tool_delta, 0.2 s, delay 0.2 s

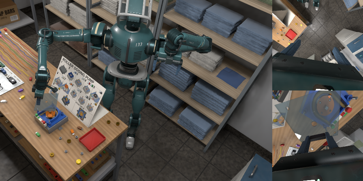R -454 1188 980, -23 97 -2, 9 0 -100, 51. L 256 816 937, 0 100 0, 99 0 -15, 110. Base. Camera 2206, 9 72 69, 99 -12 0

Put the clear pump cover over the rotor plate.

R520548498487501441489 L500500500 B500500500
